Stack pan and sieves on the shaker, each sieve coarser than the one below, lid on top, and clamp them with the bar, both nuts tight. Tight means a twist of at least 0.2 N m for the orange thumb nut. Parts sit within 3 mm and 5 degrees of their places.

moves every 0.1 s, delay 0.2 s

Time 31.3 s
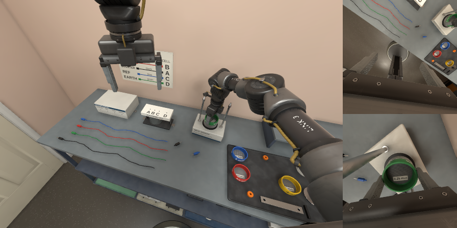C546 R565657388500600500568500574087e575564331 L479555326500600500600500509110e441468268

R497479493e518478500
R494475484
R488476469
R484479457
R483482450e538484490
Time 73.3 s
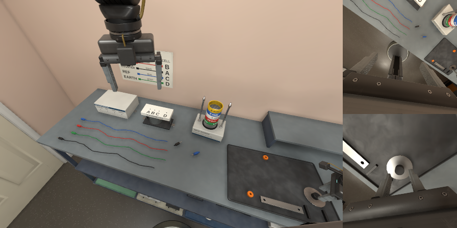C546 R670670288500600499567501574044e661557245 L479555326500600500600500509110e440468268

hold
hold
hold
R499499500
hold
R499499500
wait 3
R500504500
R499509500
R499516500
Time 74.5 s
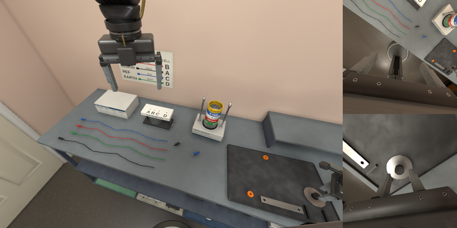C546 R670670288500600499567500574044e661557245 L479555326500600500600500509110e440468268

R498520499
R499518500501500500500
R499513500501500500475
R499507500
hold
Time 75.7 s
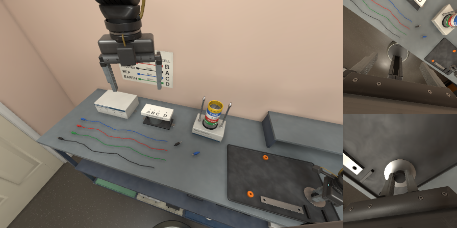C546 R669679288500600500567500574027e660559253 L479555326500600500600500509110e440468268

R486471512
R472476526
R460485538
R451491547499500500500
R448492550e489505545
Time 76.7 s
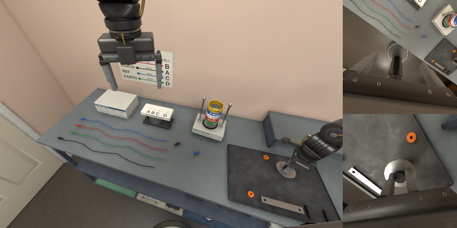C546 R642664313500600500567500574027e656558269 L479554326500600500600500509110e441467268

R445467538e475486545
R446464535
R447462533
R446462532e465477542
R446461532e460466542
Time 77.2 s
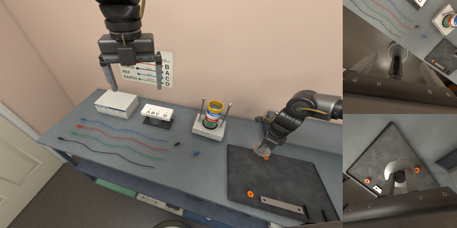C546 R612649335500600500567500574027e645554291 L479555326500600500600500509110e440468268

R447461532e456460539
R447461532e454466535
R446461533e449465532
R447461533e447467528
R448462535e445471525
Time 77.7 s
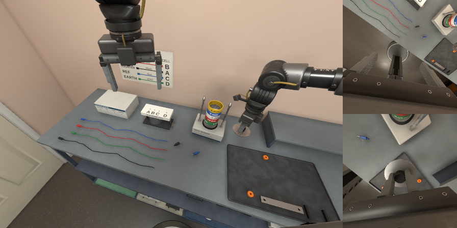C546 R586630351500600500567500574027e625539311 L479555326500600500600500509110e441468268

R452466536e443477522
R465479541e446486519
R481493545
R498507546
R509515542
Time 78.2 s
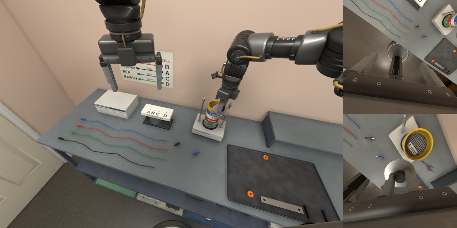C546 R564614367500600500567500574027e598526323 L479555326500600500600500509110e441468268

R513516532
R510511520
R505506509
hold
R501500500
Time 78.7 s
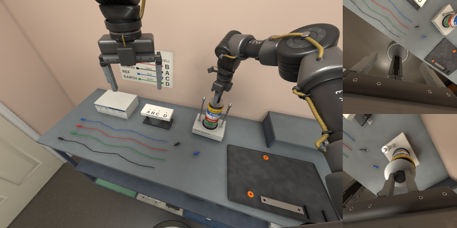C546 R564618387500600499567501574027e581533329 L479555326500600500600500509110e440468268

hold
hold
R501504500
R501508499
R501510499
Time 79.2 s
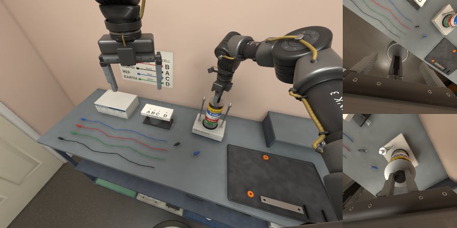C546 R564619388500600500567500574027e581534329 L479555326500600500600500509110e441468268

R501510499
R500509500
R500507500
R500504500
R500501500
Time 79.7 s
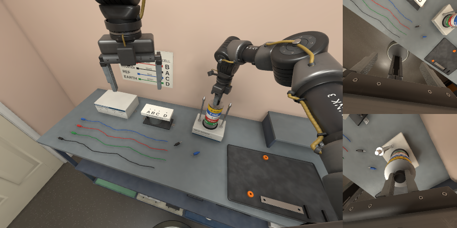C546 R565623388500600500567500574027e581537330 L479555326500600500600500509110e441468268

hold
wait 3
R499500500500500500517
hold
hold
hold
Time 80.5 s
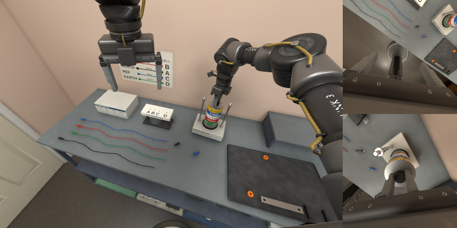C546 R565624388500600500567500574027e581538330 L479555326500600500600500509110e441468268

R500499499
R500493499
R500487498
R499481491
R499480480
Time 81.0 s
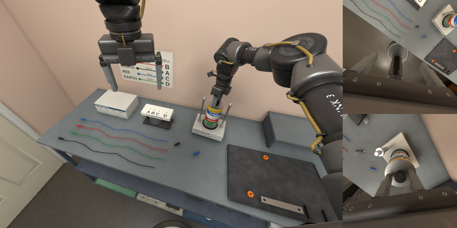C546 R564624388500600500567500574044e581537330 L479555326500600500600500509110e441468268

R498484462e539477486
R500493447500500500497
R507503437499498500500
R516513435499496500500
R527524439499494500500
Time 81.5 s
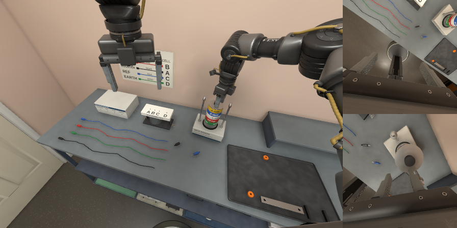C546 R564616375500600501567499574044e596529324 L479555326500600500600500509110e441468268

R533531445499493501500e551515475
R537534449499492501500e546517474
R537534450499492500500e543518473
R538534449499492500500e542521470
R538534449499492500500
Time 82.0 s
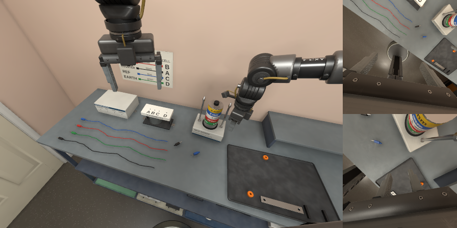C546 R575626349500600501561499579041e621533313 L479555326500600500600500509110e440468268

R537535449499492500500e541530463
R537534450500492500500e540531458
R538535449500492500500e538533453
R538534450500492500500e535530448 Le500501499
R538534450500493500500
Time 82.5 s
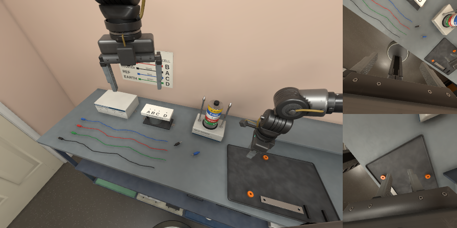C546 R595645322500600500548500588041e641546296 L479555326500600500600500509110e441468268

R537533450500493500500
R537534450500492500500
R537533452500492500500
R534530456500493500500
R528525463500494500500
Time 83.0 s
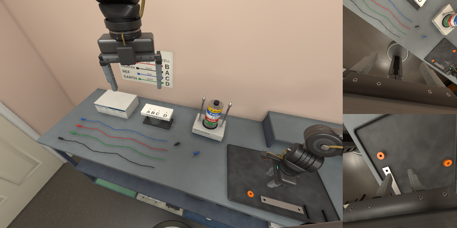C546 R614661297500600500536500593041e656557270 L479555326500600500600500509110e440468268

R520517473500496500500
R512510483500497500500
R506505493
R501502498
hold
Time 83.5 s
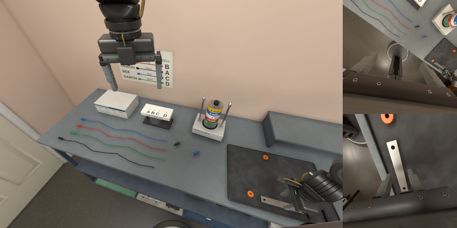C546 R626672281500600500528500596041e660559253 L479555326500600500600500509110e440468268

hold
hold
R500504500
R500508500
R499515501
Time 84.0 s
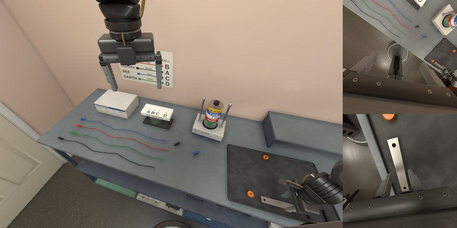C546 R627673280500600500527500596041e660559252 L479555326500600500600500509110e440468268

R499520501e496509513
R499519501e497510510
R500514499500500500476e498508506
R500506500
hold
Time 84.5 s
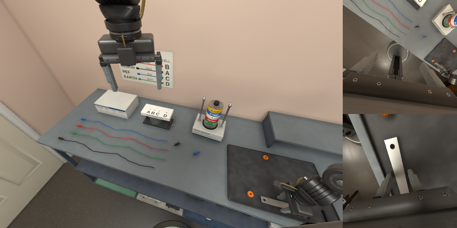C546 R627682280500600500527500596041e659563257 L479555326500600500600500509110e440468268

hold
hold
hold
R500499500
R500493500
R499484501
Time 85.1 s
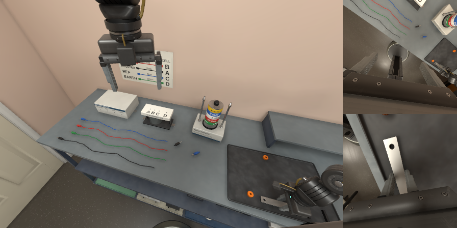C546 R627682280500600500527500596026e659563258 L479555326500600500600500509110e440468268

R495472507
R489463515
R479461532500501500500
R471464546500502500500
R466467555
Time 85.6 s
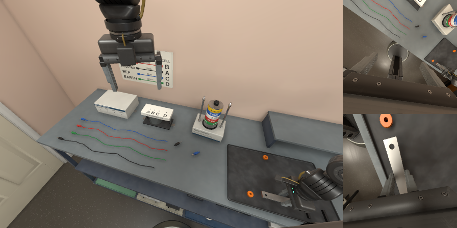C546 R624671284500600500527500596026e660560255 L479555326500600500600500509110e440468269

R464467557499502499500e481498558
R464466557e478492559
R464466555500502500500
R464466555500502500500
R464467554500502500500e467479553 Le500500501
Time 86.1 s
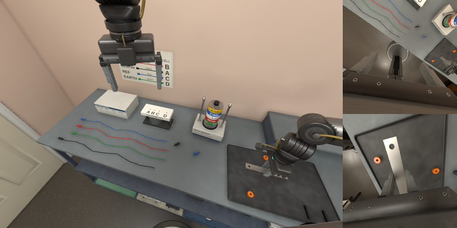C546 R607654310500600500530500595026e653559276 L479555326500600500600500509110e440467268

R464466555500502500500e462468552 Le499500501
R464466556e460462547
R464466555500502500500e455466543
R464466555e452466539
R465466555501502500500e449467535
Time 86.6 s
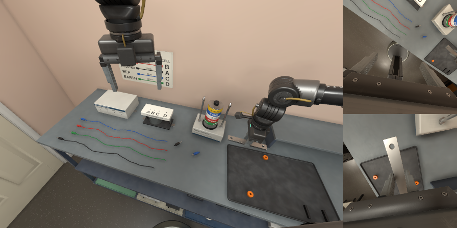C546 R590638338500600499533501594026e636547302 L479555326500600500600500509110e440468268

R465466555501502500500
R465465555501502499500
R465467554501502500500
R467470549501502500500e441480521
R472475542e443481516
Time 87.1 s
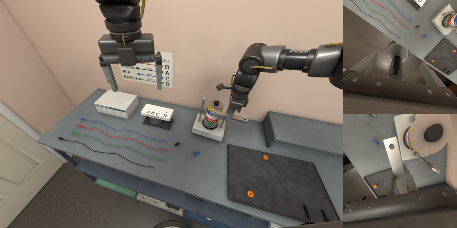C546 R572621365500600500536500593026e611533319 L479555326500600500600500509110e440468269

R480480531e455488511
R488487519
R495494508
R500498503
R502500500500501500500
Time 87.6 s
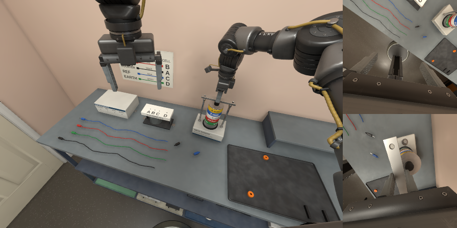C546 R562611381500600500538500593026e588527326 L479555326500600500600500509110e441468268

hold
hold
R501502504
R504504509
R506507514
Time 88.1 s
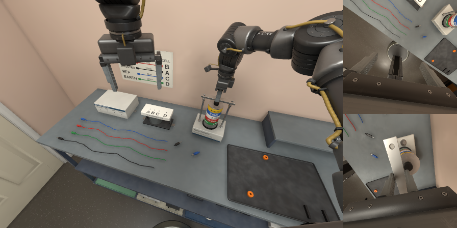C546 R562611382500600500538500592026e586527326 L479555326500600500600500509110e440468268

R506509515
R505510511
R502509505
R500510501500501500500
R500509499
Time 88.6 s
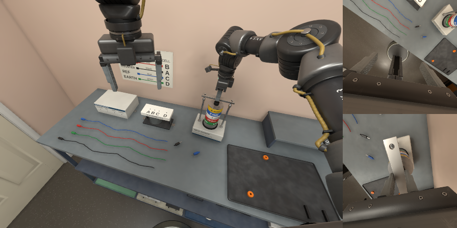C546 R564615387500600500538500592026e581531328 L479555326500600500600500509110e440468268

R500508499
R501508500
hold
R500502500
hold
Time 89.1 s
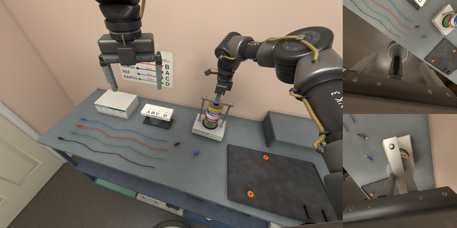C546 R564620388500600500539500592026e581535329 L479555326500600500600500509110e440468268

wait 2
R500500500500500500516
R500499500
R500494500
R499487498
R497480492500497500500
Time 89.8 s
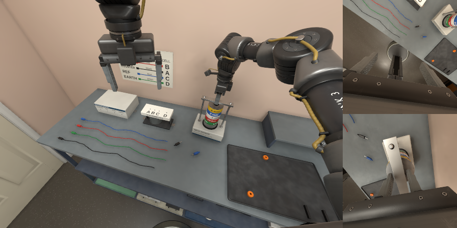C546 R564620388500600500539500592042e581535329 L479555326500600500600500509110e440468268

R493478483500492499500
R487483466500484500500
R485494451500477500497e536480486
R493510442500472500500e543488484
R505523440499470500500
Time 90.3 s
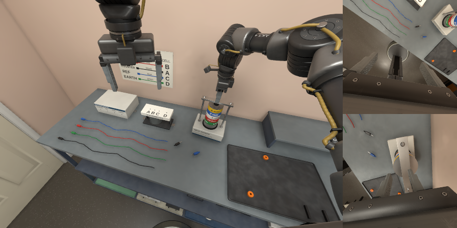C546 R562612381500600500529500596042e587527326 L479555326500600500600500509110e440468268

R516534442499469501500
R522539445499469501500
R525542447499469500500
R525541448499470500500
R525540448499470500500e537530484
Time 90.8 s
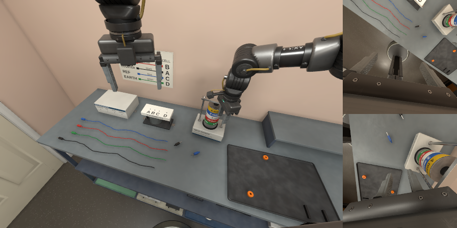C546 R565623354500600501480499598039e608528319 L479555326500600500600500509110e440468269

R525540447499470500500e537537482
R525541448500470500500e537540479
R526541449500471500500
R526541449500471500500e533539474
R525540448499471500500e532538471
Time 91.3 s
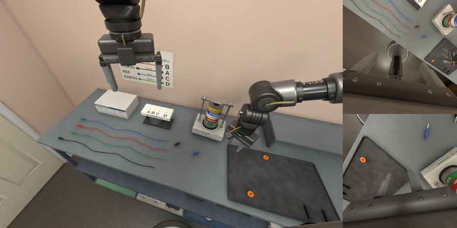C546 R576641331500600500438500578039e626543311 L479555326500600500600500509110e440468269

R524539448499471500500
R523538450500471500500e528535464
R522535454500473501500
R519530462500478501500
R514521474500485500500
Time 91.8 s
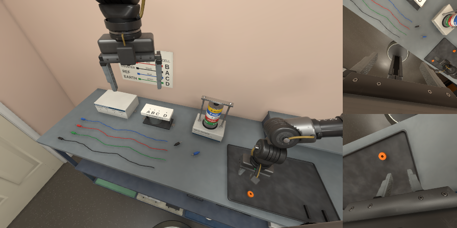C546 R589663303500600500406500534039e640561297 L479555326500600500600500509110e440468268

R508513483500490500500
R503506492
hold
hold
hold
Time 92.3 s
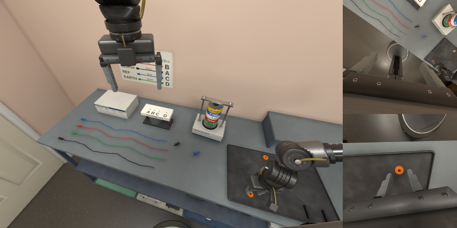C546 R595673291500600500400500509039e647568286 L479555326500600500600500509110e440468269

hold
R500504500
R500508500
R499515500
R499519500
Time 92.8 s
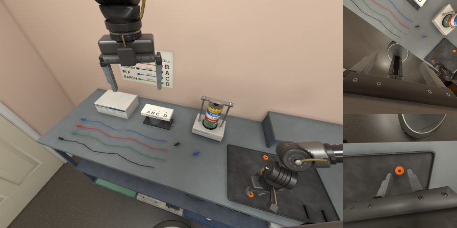C546 R596674290500600500400500509039e647569286 L479555326500600500600500509110e440468269

R500519499
R500513500501500500475
R500507500
hold
hold
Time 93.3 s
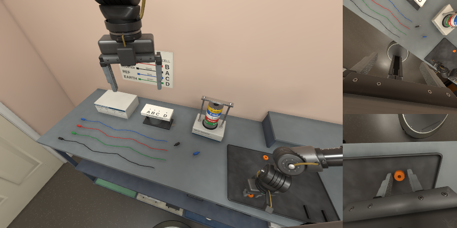C546 R595682290500600500400500509039e645573286 L479555326500600500600500509110e440468268

hold
hold
R500498500
R500493500
R499485501
R497472507500497500500
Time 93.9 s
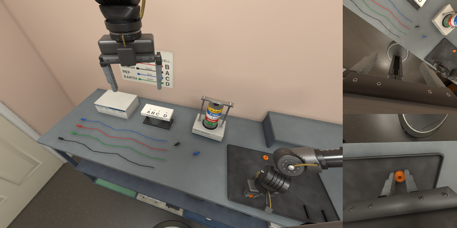C546 R596682290500600500400500509025e645574286 L479555326500600500600500509110e440468269

R493462515499492500500e498476512
R487458531499484499500
R481458545500477499500
R477459555500473499500
R476460556500472500500
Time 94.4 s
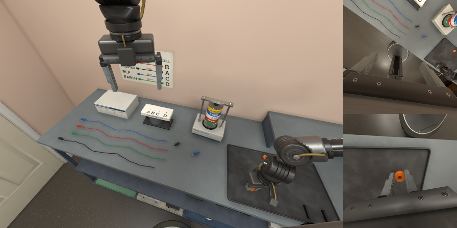C546 R594670294499600500400499503025e645565290 L479555326500600500600500509110e440468269

R476460556500472500500e473471532
R476459555500472500500e471470530
R476459555500472499500e469470529
R476459555500472500500e467470526
R476459555500472500500
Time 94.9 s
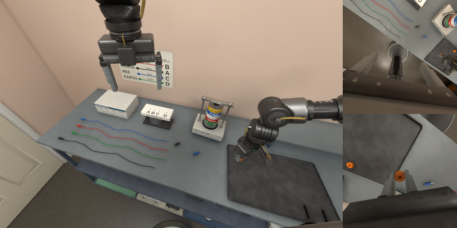C546 R582648323500600500411500453025e633552305 L479555326500600500600500509110e440468268

R476460555500473500500e463467522
R476460555500472500500e458464521
R476459556501472500500e454464519
R476459555501472500500
R476462555501472500500
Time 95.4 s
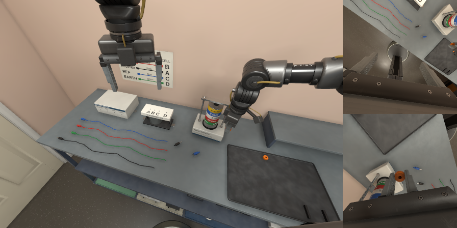C546 R570628350500600499443499418025e615536317 L479555326500600500600500509110e440468268

R475468558500471500500
R475476561500471500500
R476489557501474500500
R478498551501477500500
R484503537501484499500
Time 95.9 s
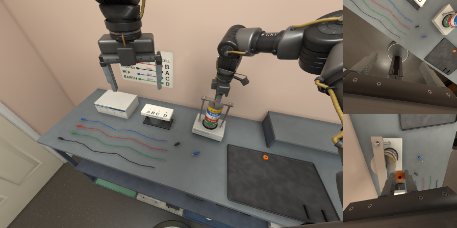C546 R558611378500600499488499401025e586526326 L479555326500600500600500509110e440468269

R490503524502489499500
R497503511
hold
hold
hold
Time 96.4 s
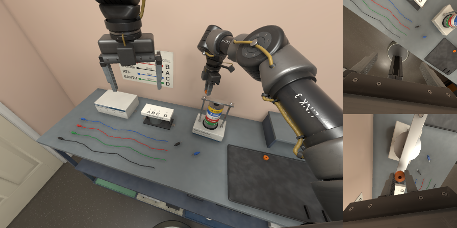C546 R551611395501600500514500401025e559534330 L479555326500600500600500509110e441468268

hold
hold
R497503499499489500500
R494506498499478500500
R494509497500471500500
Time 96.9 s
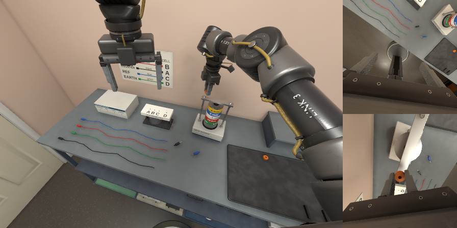C546 R551611395500600500513500401025e559535330 L479555326500600500600500509110e440468268

R495509498500473501500
R497508499500482501500
R498507500500497500500
R499504500501522500500
R499502500500545500500
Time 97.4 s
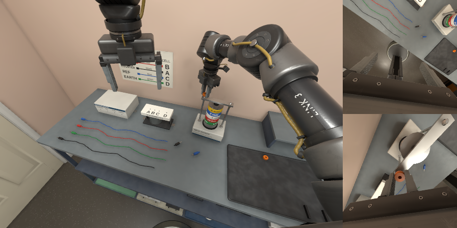C546 R548615394500600499550500413025e559533330 L479555326500600500600500509110e440468269

R499500500500558500500
R499500500500561500500
R499501500500562500500e493511501
R498501500501562500500e497506500
R498501500501562500500e500501499
